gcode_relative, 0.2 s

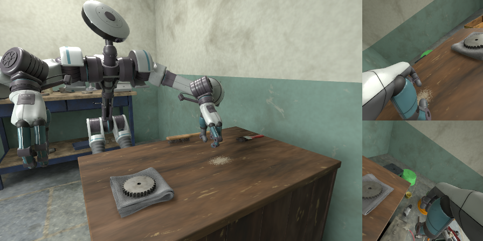R 743 -310 153, 1 0 -100, 100 -8 0, 42, tips 22 27 153, 30 89 154, 6 90 154. L 737 245 69, 1 0 -100, -99 12 -1, 24, tips 24 -28 133, 25 -90 137, 8 -54 93. Camera 1335 -234 369, -84 48 -25, 50 87 0

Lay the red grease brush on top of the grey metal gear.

T1 G91 G1 X0.0 Y0.0 Z0.0 A0.0 B0.0 C0.0 S42.2
T2 G91 G1 X-9.7 Y44.9 Z-2.4 A0.0 B-0.2 C0.4 S24.2
T2 M100 (index) 0.6 4.0 0.6
